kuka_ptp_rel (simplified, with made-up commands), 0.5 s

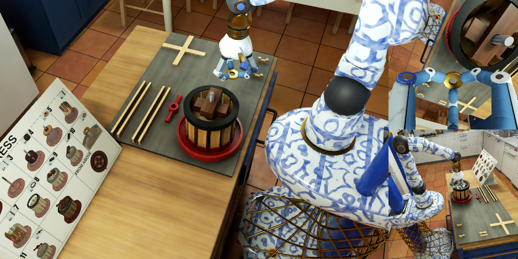R joints -75 -13 -70 124 -14 60 13, 374 -17 207, 1 -1 -100, 100 0 1, 31, tips 0 -24 132, 20 11 132, -20 11 132. Torso joints 595. Base. Camera 205 748 938, 22 -58 -79, -94 -35 0

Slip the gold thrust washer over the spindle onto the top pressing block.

PTP_REL {A1 -5.35, A2 15.11, A3 -0.85, A4 -8.85, A5 16.17, A6 2.93, A7 -3.58}
GRIP(15.9)
